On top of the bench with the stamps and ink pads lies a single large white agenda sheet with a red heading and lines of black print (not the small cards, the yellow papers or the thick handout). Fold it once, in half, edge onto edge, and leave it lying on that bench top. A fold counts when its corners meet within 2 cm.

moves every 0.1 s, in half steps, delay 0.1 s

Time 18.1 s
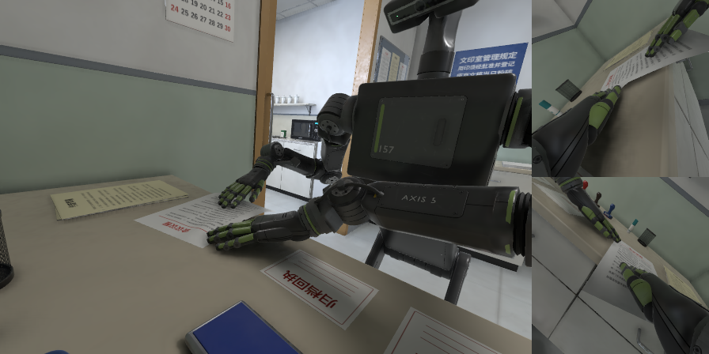C513 R489564416491597479445478419030t556604575i526643598m504654601r482645598l460623585e565543485 L498566352471595507594530483030t556396575i526357597m505345600r483354596l460378587e584513288

Li501500498
Li501500498m499503504r500501502
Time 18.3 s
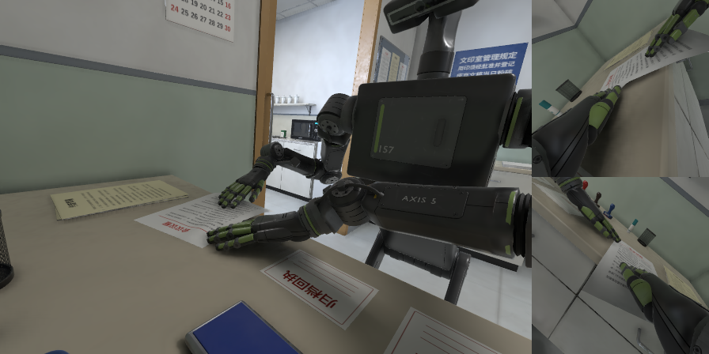C513 R489564416491597479445478419030t556604575i526643598m504654601r482645598l460623585e565543485 L498566352471595507594530483031t556396575i526356597m505345600r483354596l460378587e584514288

Rm500491509 Li501500497m499504504
Li501499496r500502502
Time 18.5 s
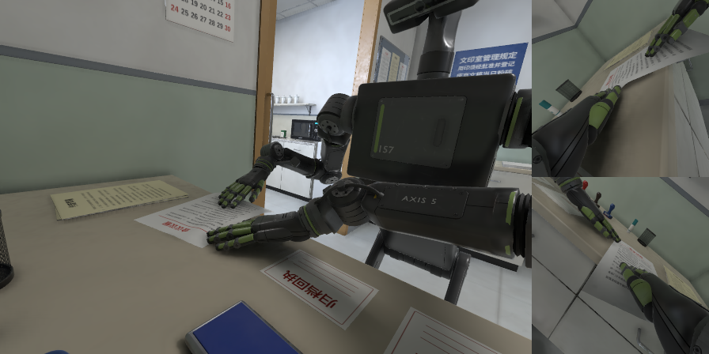C513 R489564416491597479445478419030t556604575i526643598m504654601r482645598l460623585e565543485 L498566352471595507594530483031t556396575i526356596m505345600r483354596l460378587e584514288

Li501498495m499505505
Li500499499r500503503
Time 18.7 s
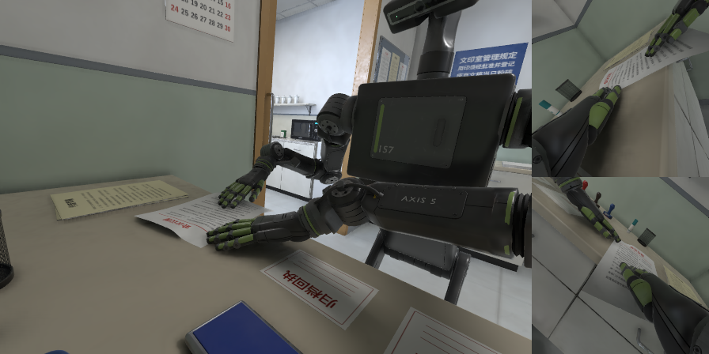C513 R489564416491597479445477419030t556604575i526643598m504654602r482645598l460623585e565543485 L497566352471595507594530483031t556396575i527356594m505344599r482354596l460378586e584514288

Li500501503
Li499504506m499505506r500503504
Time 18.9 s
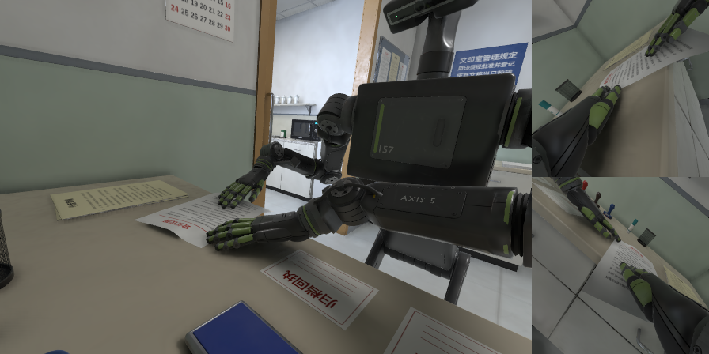C513 R489564416491597479445477419030t556604575i526643598m504653602r482645598l460623585e565543485 L497566352471596507594530483032t556396575i527354593m505345599r482354596l460378586e584513288

Li500502503r500504504
Li500501501m499506507
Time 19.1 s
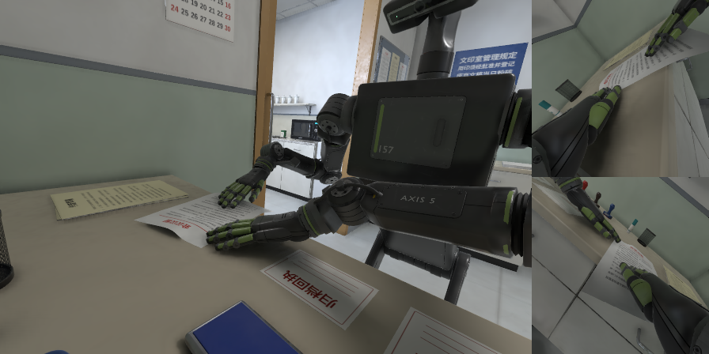C513 R489564416491597479445477419029t556604575i526643598m504653602r482645598l460623585e565543485 L497566353471595507594530483031t556396575i527356596m505345599r482354596l460378586e584513288

Li500501501m499506507r500504504
Lm499507508
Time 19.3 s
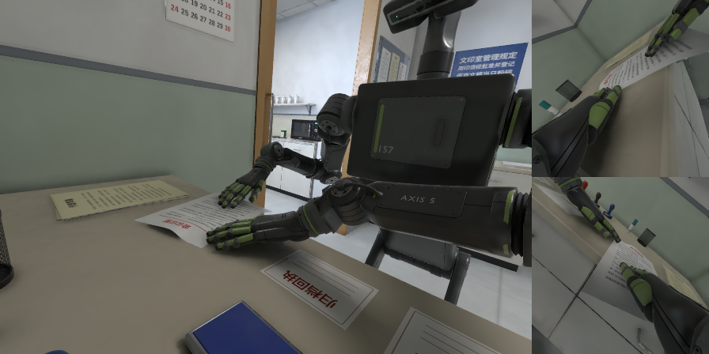C513 R489564416491597479445477419030t556604575i526643598m504653602r482645598l460623585e565543485 L497566353471595507594530483031t556396575i527356596m504345600r482355596l460378586e584513288

hold
Li500500501m499507508r501504505
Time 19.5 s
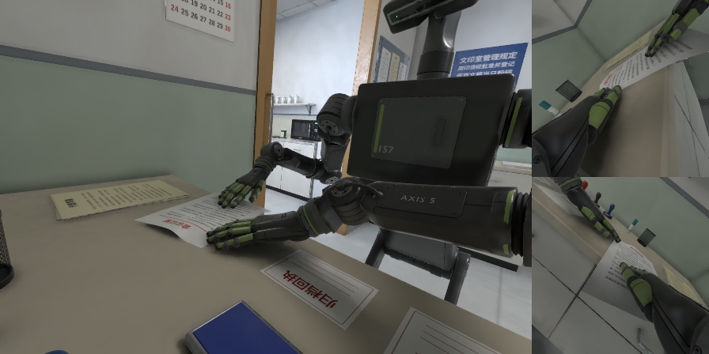C513 R489564416491597479445477419029t556604575i526643598m504653602r482645598l460623585e565543485 L497566353471595507594530483030t556396575i527357596m504345600r482355597l460378586e584513288

R501504497 L499506494502502495500
R502504499503500497500 L494504492502504495500m499508508
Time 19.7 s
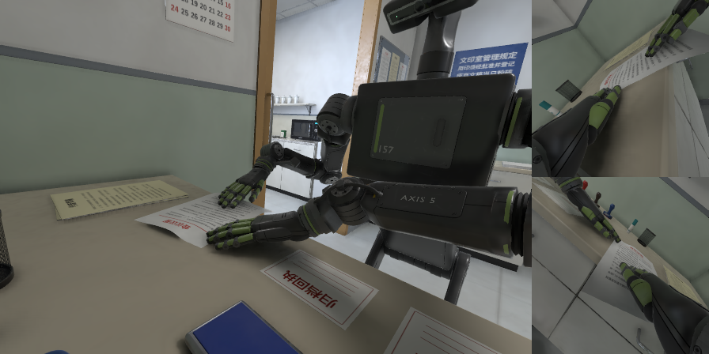C513 R489564416491597479445477419029t556604575i526643598m504653602r482645598l460623585e565543485 L497566353471595507594530482030t556396575i527356596m504345601r482355597l460378586e584513288

R504504500503502497500m500492509 L489504490499508494500
R506504499 L484506489499512492500m499507507
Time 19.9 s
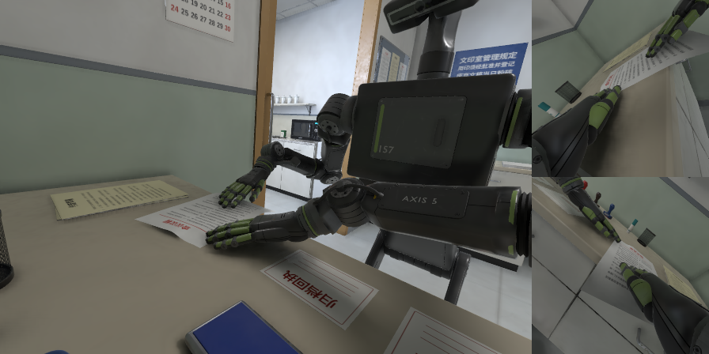C513 R490564416491597479445477420029t556604575i526643598m504653602r482645598l460623585e565543485 L496566352470595508593531480030t556396575i527356597m505347602r482356599l460377586e584513288

R506504499503504497500 L480506489499514494500r501502502
R506504499 L479504487501516493500
